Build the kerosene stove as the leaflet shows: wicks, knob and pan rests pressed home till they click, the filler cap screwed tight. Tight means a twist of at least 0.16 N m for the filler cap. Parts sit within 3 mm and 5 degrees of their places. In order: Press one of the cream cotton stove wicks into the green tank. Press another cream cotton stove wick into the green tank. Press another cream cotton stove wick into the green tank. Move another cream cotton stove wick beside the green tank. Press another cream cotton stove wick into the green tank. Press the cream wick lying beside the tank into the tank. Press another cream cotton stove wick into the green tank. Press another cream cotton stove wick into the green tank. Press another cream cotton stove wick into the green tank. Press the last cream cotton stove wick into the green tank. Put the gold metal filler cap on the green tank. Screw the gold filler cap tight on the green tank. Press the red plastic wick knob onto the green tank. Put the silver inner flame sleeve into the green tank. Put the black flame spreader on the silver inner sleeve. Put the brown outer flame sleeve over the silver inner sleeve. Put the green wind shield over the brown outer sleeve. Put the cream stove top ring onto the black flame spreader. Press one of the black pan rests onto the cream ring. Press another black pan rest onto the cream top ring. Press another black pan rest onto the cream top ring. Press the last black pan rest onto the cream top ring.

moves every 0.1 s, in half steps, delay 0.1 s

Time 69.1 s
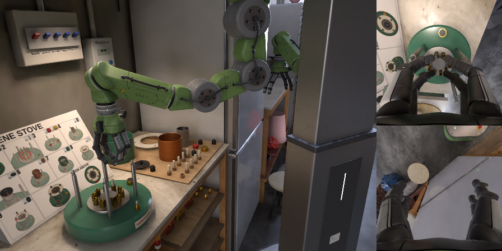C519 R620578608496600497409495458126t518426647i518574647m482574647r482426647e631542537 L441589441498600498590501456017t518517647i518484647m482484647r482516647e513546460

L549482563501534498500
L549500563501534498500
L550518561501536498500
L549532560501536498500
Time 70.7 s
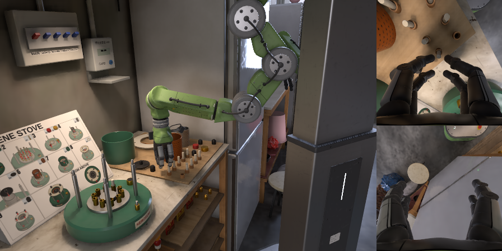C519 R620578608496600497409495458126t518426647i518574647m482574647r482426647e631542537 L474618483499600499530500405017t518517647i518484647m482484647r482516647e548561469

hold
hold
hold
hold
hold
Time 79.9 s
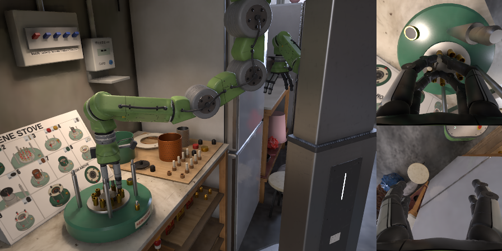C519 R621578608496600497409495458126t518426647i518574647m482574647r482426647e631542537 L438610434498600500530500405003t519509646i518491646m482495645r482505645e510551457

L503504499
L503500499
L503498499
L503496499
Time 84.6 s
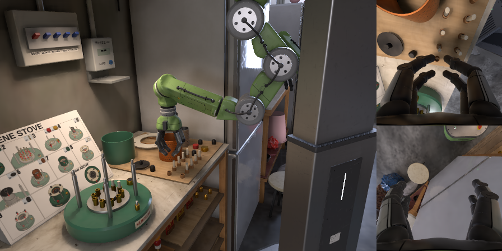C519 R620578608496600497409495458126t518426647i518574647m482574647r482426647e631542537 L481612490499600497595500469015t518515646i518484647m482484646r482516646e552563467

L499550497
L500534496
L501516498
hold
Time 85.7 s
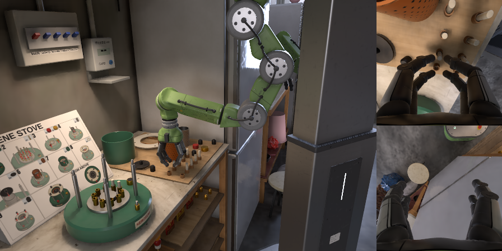C519 R620578608496600497409495458126t518426647i518574647m482574647r482426647e631542537 L481620490499600498595500469015t518515646i518484647m482484646r482516646e554566467

hold
hold
L501504498
L503508499
L503508499
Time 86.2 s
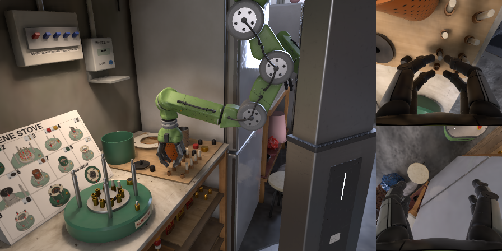C519 R620578608496600497409495458126t518426647i518574647m482574647r482426647e631542537 L481620490499600498595500469015t518515646i518484647m482484646r482516646e554566467

L503506499
L501504498
hold
hold
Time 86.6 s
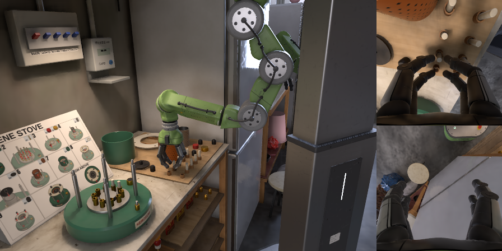C519 R620578608496600497409495458126t518426647i518574647m482574647r482426647e631542537 L481622490499600498595500469015t518515646i518484647m482484646r482516646e554567467

L501500498t500498500i500503499m500502500r500498500
Lt500496500i500506499m500504500r500496500
Li500505500m500504500r500496500
Lt500496500i500504500m500504500r500496500
Lt500501500i500499500m500504500r500496500
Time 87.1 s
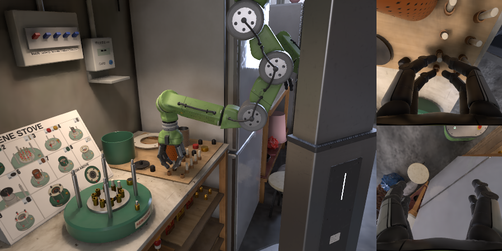C519 R620578608496600497409495458126t518426647i518574647m482574647r482426647e631542537 L481622490499600498595500469008t518512646i518488647m482488646r482512646e554567467

Li500499500m500504500r500496500
Lm500505500r500495500
Lm500505500r500495500
Lt500496499i500506498m500505498r500495498
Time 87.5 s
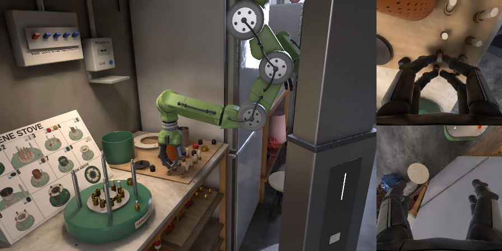C519 R620578608496600497409495458126t518426647i518574647m482574647r482426647e631542537 L481622490499600498595500469010t518513646i518487647m482493647r482507647e554567467

Lt500486494i500520491m500518490r500482490
Lt500499500i500501500m500503500r500497500
L501498498t500493497i500511495m500513494r500487494
L501494498t500484492i500524487m500525485r500475485
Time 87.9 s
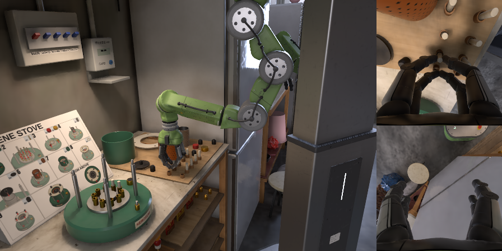C519 R620578608496600497409495458126t518426647i518574647m482574647r482426647e631542537 L481622490499600498595500469006t518512646i518489646m482494647r482506647e554567467

L501486498t500477488i500533480m500534477r500466477
L501478498t500478488i500531481
L501470498
L499462497
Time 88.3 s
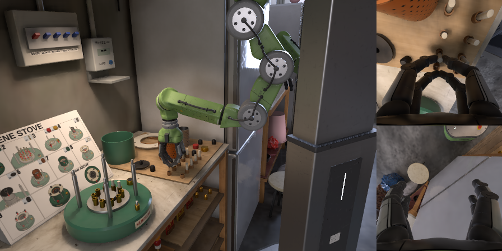C519 R620578608496600497409495458126t518426647i518574647m482574647r482426647e631542537 L481618490499600498595501469003t518510646i518491645m482495646r482505646e554566467

L499458495
L490446481
L483436465
L474432453
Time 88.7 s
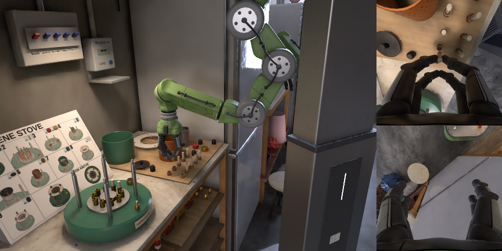C519 R620578608496600497409495458126t518426647i518574647m482574647r482426647e631542537 L479608487498600498595501469003t518510645i518491645m482495646r482505646e551562468

L468434447
L456448440499498497500
L445464434
L441474430500498500500e445466499
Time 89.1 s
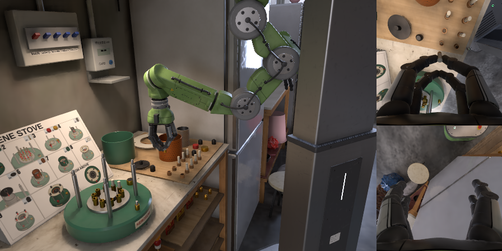C519 R620578608496600497409495458126t518426647i518574647m482574647r482426647e631542537 L471596476500600499595500470003t518510645i518491645m482495646r482505646e542555469

L440476429499498502500
L440476429
L440476429
L441474430499498502500
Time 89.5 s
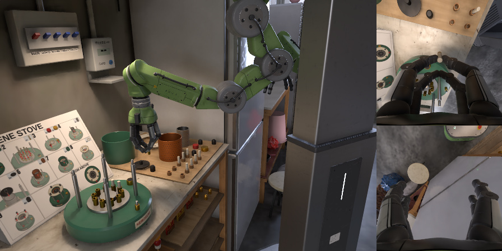C519 R620578608496600497409495458126t518426647i518574647m482574647r482426647e631541537 L458591461500600499596500471003t518510645i518491645m482495646r482505646e529549467

L441476430
L442478428
L449480425
L472490417499498502500
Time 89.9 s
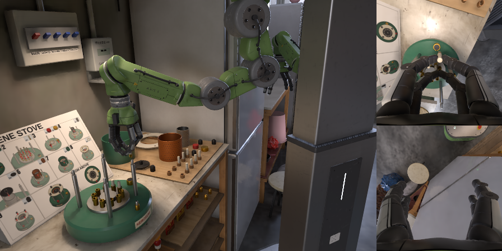C519 R620578608496600497409495458126t518426647i518574647m482574647r482426647e631541537 L445586445500600499596500472003t518510645i518491645m482495646r482505646e515544461

L497504413
L510526423e498506476
L511548440e505518482
L507560467
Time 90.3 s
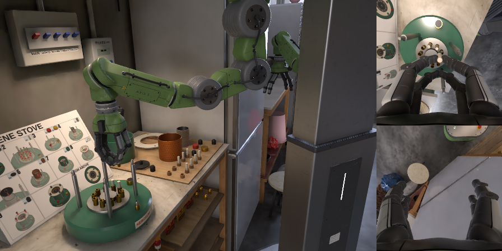C519 R620578608496600497409495458126t518426647i518574647m482574647r482426647e631541537 L443588430500600499596500473003t518510645i518491645m482495646r482505646e512544456

L503564490
L500552500
L502534501
L503514499
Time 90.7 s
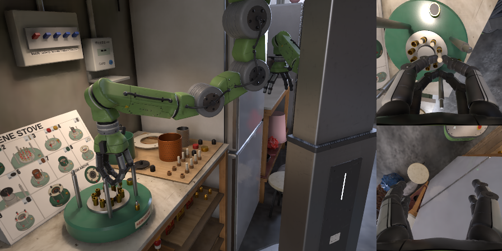C519 R620578608496600497409495458126t518426647i518574647m482574647r482426647e631541537 L444600426500600499596500473003t518510645i518491645m482495646r482505646e513550455

L504504500
hold
hold
hold
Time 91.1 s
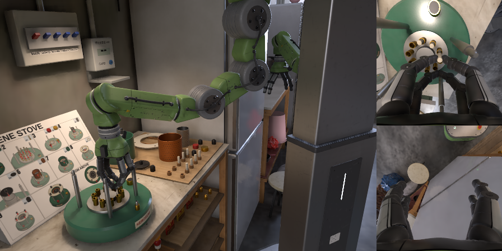C519 R620578608496600497409495458126t518426647i518574647m482574647r482426647e631541537 L444602426499600499596500473003t518510645i518491645m482495646r482505646e514551455

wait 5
L503500499
L503504499
L503506499
L503508499
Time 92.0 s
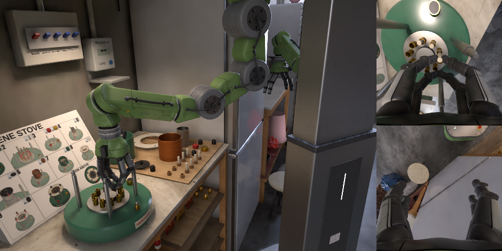C519 R620578608496600497409495458126t518426647i518574647m482574647r482426647e631541537 L444603426499600499596500473003t518510645i518491645m482495646r482505646e514551455

L503508499
L503508499
L503508499
L503510499
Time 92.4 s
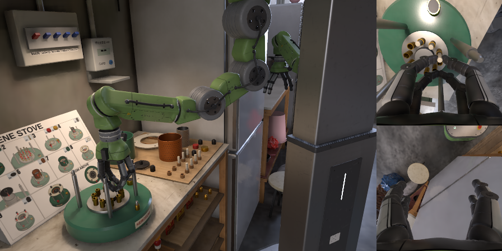C519 R620578608496600497409495458126t518426647i518574647m482574647r482426647e631541537 L444605426499600499596500473003t518510645i518491645m482495646r482505646e514552455

L503512499
L503512499
hold
L503502499
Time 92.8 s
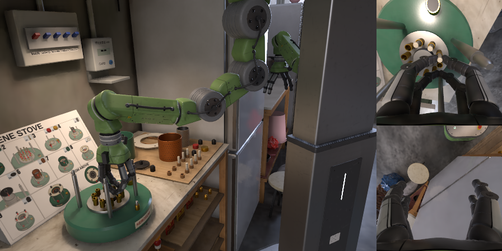C519 R620578608496600497409495458126t518426647i518574647m482574647r482426647e631541537 L444608426499600499596500473003t518510645i518491645m482495646r482505646e514553455

hold
hold
hold
L503502499
L503506499
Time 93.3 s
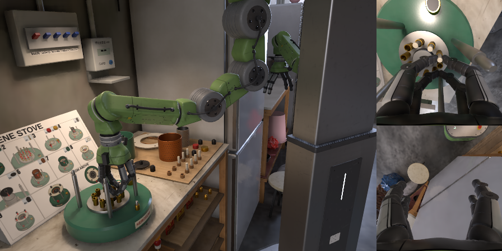C519 R620578608496600497409495458126t518426647i518574647m482574647r482426647e631541537 L444608426499600499596500473003t518510645i518491645m482495646r482505646e514553455

L503510499
L503510499
L503510499
L503512499
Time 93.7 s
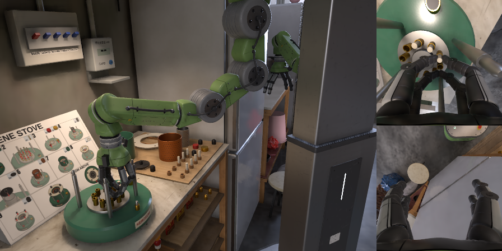C519 R620578608496600497409495458126t518426647i518574647m482574647r482426647e631541537 L444610426499600499596500473003t518510645i518491645m482495646r482505646e514554455

L504516500
L504520500
hold
hold
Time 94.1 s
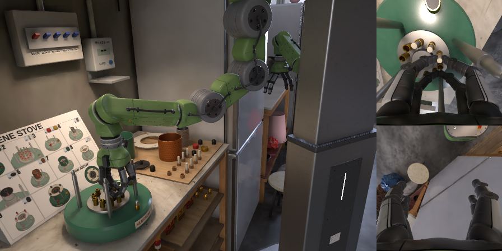C519 R621578608496600497409495458126t518426647i518574647m482574647r482426647e631541537 L444610426499600499596501473003t518510645i518491645m482495646r482505646e514554455

hold
L503514499
L503508499
L504502500
L504500500
L504498500
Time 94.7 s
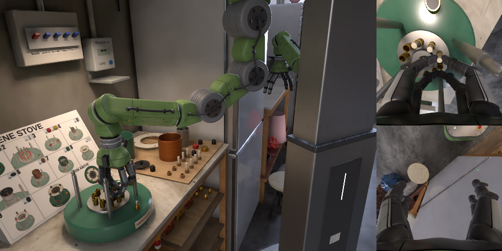C519 R620578608496600497409495458126t518426647i518574647m482574647r482426647e631541537 L444610426499600499596500473003t518510645i518491645m482495646r482505646e514554455

L505496499
L503494499
L503494499
hold
hold
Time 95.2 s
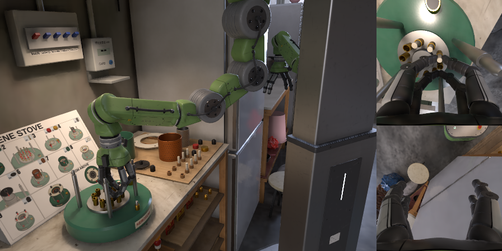C519 R620578608496600497409495458126t518426647i518574647m482574647r482426647e631541537 L444610426499600499596500473003t518510645i518491645m482495646r482505646e514554455

hold
Lt500489495i500517492m500518491r500482491
Lt500499500i500501500m500501500r500499500
Lt500501500i500499500m500499500r500501500
Lt500501499i500499499m500499499r500501499
Lt500502499i500499499m500499499r500501499
L503498499t500502499i500499499m500498499r500502499
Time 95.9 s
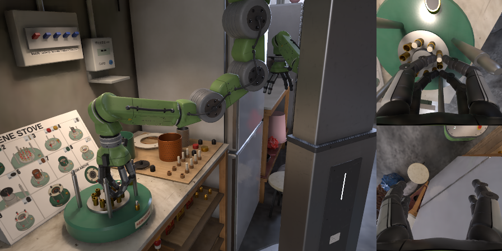C519 R620578608496600497409495458126t518426647i518574647m482574647r482426647e631541537 L444609426499600498596500473008t518512645i518488646m482493646r482507646e514554455

Lt500503500i500498500m500498500r500502500
Lt500501500m500498500r500502500
Lt500499500m500497500r500503500
Lt500500501m500494500r500506500
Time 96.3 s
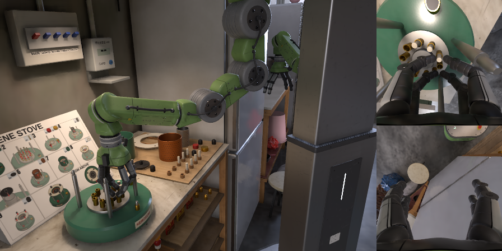C519 R620578608496600497409495458126t518426647i518574647m482574647r482426647e631541537 L444609426499600499596500473012t518514645i518486646m482490646r482510646e514554455

Li500499501m500494501r500506501
Lt500502501i500498501
hold
hold
hold
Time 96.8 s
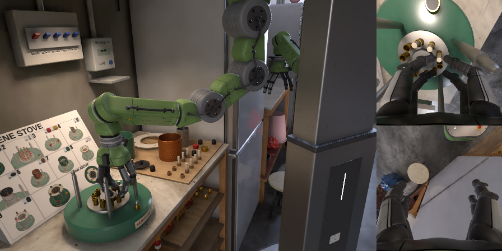C519 R620578608496600497409495458126t518426647i518574647m482574647r482426647e631541537 L444609426499600499596500473015t518516646i518484647m482485647r482515647e514554455

hold
L503480499e498506499
L503458499
L503436499
L502422501
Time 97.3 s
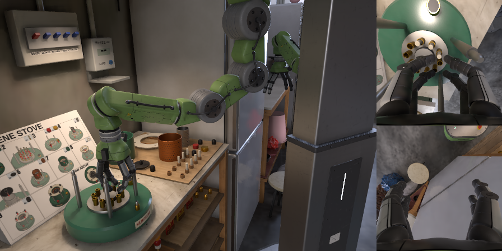C519 R620578608496600497409495458126t518426647i518574647m482574647r482426647e631542537 L444601426499600498596501473015t518516646i518484647m482485647r482515647e514553455

L499414513
L495416529
L491436557
L494458579501502498500
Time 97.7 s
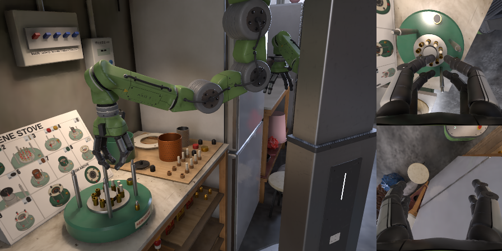C519 R620578608496600497409495458126t518426647i518574647m482574647r482426647e631542537 L443585432499600498596501473015t518516646i518484647m482485647r482515647e512545457

L522476582
L552484574500502500500
L575490562500502500500
L582496554501504498500
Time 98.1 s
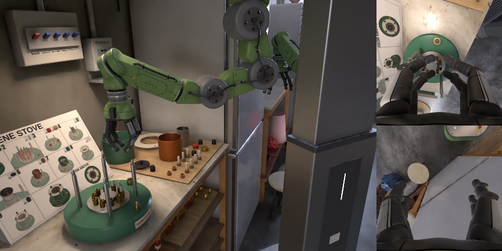C519 R620578608496600497409495458126t518426647i518574647m482574647r482426647e631542537 L452581449498600497596501471015t518516646i518484647m482485647r482515647e523545464

L574512561
L560528571
L549538579501502498500
L546540581
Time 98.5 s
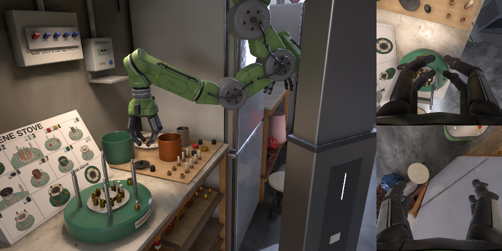C519 R620578608496600497409495458126t518426647i518574647m482574647r482426647e631542537 L465585463498600497595501469015t518516646i518484647m482485647r482515647e537550468

L547538580
L548536581503502499500
L548536581
L547536580501502498500
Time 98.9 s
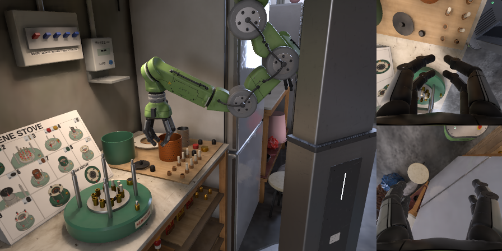C519 R620578608496600497409495458126t518426647i518574647m482574647r482426647e631542537 L475593481498600498595501468015t518516646i518484647m482485647r482515647e546557469

L544536580501504498500
L543540578e519516490
L535556559
L526572540
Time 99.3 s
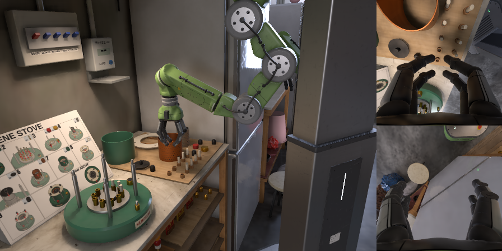C519 R620578608496600497409495458126t518426647i518574647m482574647r482426647e631541537 L484603497499600497594500466015t518516646i518484647m482485647r482515647e551562467

L512576519e514526492
L504570505
L501554498
L501536498
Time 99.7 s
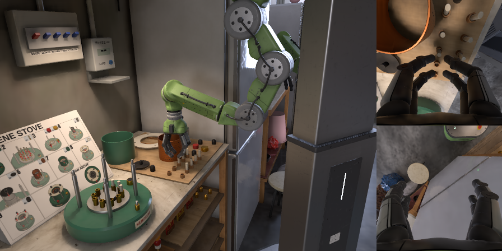C519 R620578608496600497409495458126t518426647i518574647m482574647r482426647e631542537 L485617500499600497594500466015t518516646i518484647m482485647r482516647e553567466

L501518498
hold
hold
hold
L499504497
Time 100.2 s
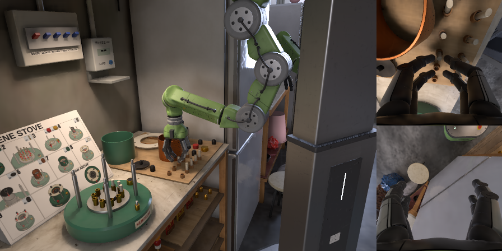C519 R620578608496600497409495458126t518426647i518574647m482574647r482426647e631542537 L485620500499600498594500466015t518516646i518484647m482485647r482516647e553568466

L499508497
L499510497
L501508498
L501504498
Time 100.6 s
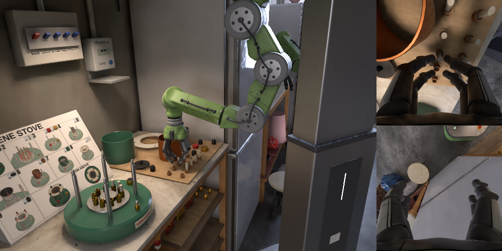C519 R620578608496600497409495458126t518426647i518574647m482574647r482426647e631542537 L485621499499600498594500466015t518516646i518484647m482485647r482516647e554568466

hold
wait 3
L499500497
hold
hold
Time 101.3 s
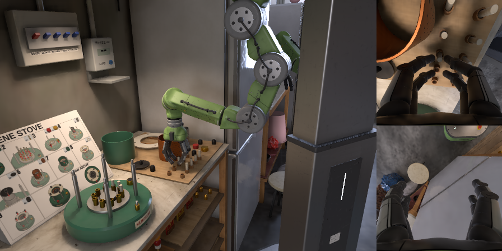C519 R620578608496600497409495458126t518426647i518574647m482574647r482426647e631542537 L485622499499600498594500466015t518516646i518484647m482485647r482516647e553568466

hold
Lt500496501i500505500m500505500r500495500
hold
Lt500495500i500505500m500506500r500494500
Lt500494500i500505500m500506500r500494500
Lt500499500i500501500m500506500r500494500
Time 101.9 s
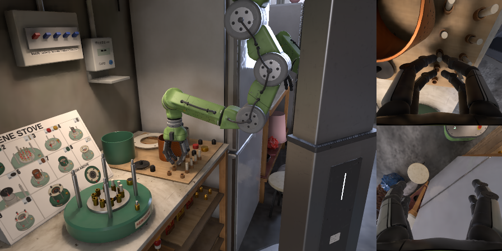C519 R620578608496600497409495458126t518426647i518574647m482574647r482426647e631542537 L485622499499600498594500466007t518511647i518488647m482490647r482510647e553568466

Lt500498499i500503499m500502499r500498499
Lt500490495i500516493m500513493r500487493
Lt500480490i500528485m500524485r500476485
Lt500475486i500535478m500531479r500469479
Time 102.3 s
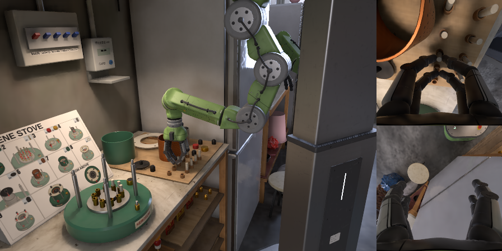C519 R620578608496600497409495458126t518426647i518574647m482574647r482426647e631542537 L485622499499600498594500466005t518510647i518489647m482494646r482506646e554568466

hold
hold
hold
L500492500
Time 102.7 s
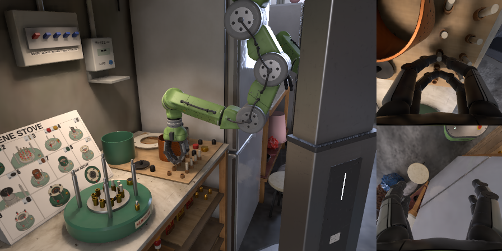C519 R620578608496600497409495458126t518426647i518574647m482574647r482426647e631542537 L485622499499600498594500466002t518509646i518490646m482495645r482505645e554568466

L501486498
L501478498
L501470498
L499462497
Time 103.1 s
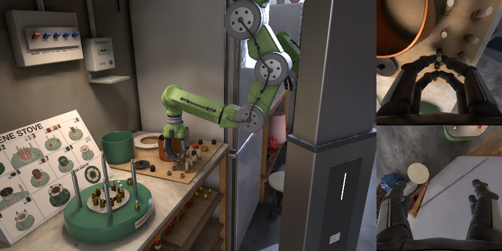C519 R620578608496600497409495458126t518426647i518574647m482574647r482426647e631542537 L485617499499600498594500466002t518509646i518490646m482495645r482505645e553567466

L495456493501502498500
L482444478501504498500
L471434463500506500500
L461430452500508500500
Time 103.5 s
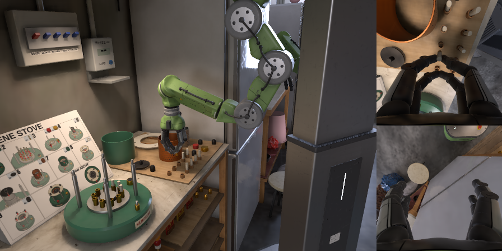C519 R620578608496600497409495458126t518426647i518574647m482574647r482426647e631542537 L481606495499600499593501464002t518509646i518491646m482495645r482505645e550563468

L456434445498510499500
L448448433498512499500
L442466423500514500500
L439474417499514502500t500479489i500530482m500527483r500473483
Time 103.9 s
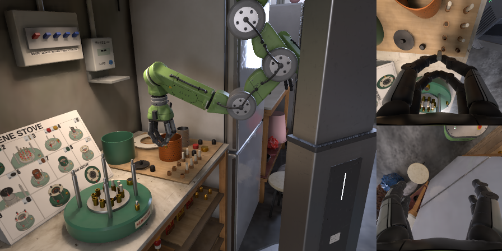C519 R620578608496600497409495458126t518426647i518574647m482574647r482426647e631542537 L470595482499600499590500456001t518508646i518491646m482495645r482505645e542556470

L440478415497514501500t500477487i500533479m500530480r500470480
Re500502500 L440478415497516501500e448462491
L440478415499516502500
L442476416499514502500
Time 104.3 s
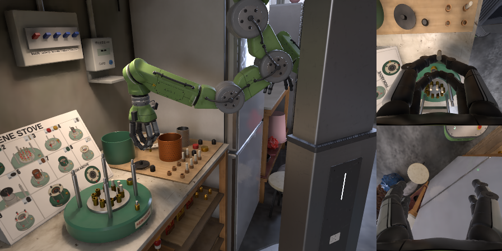C519 R620578608496600497409495458126t518426647i518574647m482574647r482426647e631542537 L457590464499600499584500446000t518508646i518491646m482495645r482505645e530549468

L441478418499514502500
L441476418499516502500
L438480419499516502500
L430488425499512502500
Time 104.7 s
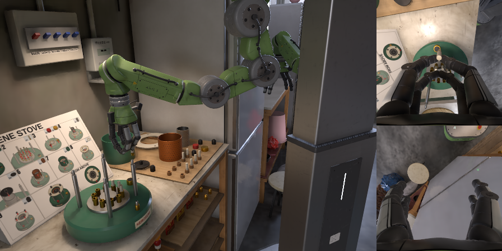C519 R620578608496600497409495458126t518426647i518574647m482574647r482426647e631542537 L444585446499600500578500437000t518507646i518492646m482495645r482505645e516543462

L422502435497510501500
L426522448498508503500
L437542462498506503500i500527482
L464558479
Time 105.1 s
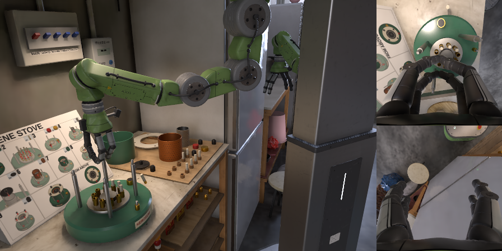C519 R620578608496600497409495458126t518426647i518574647m482574647r482426647e631542537 L429590434500600499574499432000t518504644i518496644m482495645r482505645e500541455

L488564493
L502554501
L503538502
L503520502
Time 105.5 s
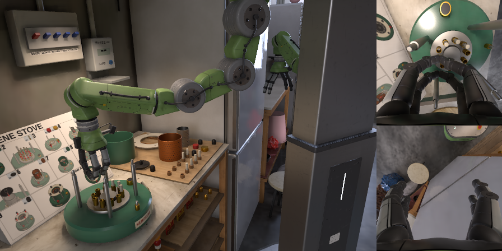C519 R620578608496600497409495458126t518426647i518574647m482574647r482426647e631542537 L427601434499600499573500432000t518504644i518496644m482495645r482505645e500546455

L502506501
hold
hold
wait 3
L504498500
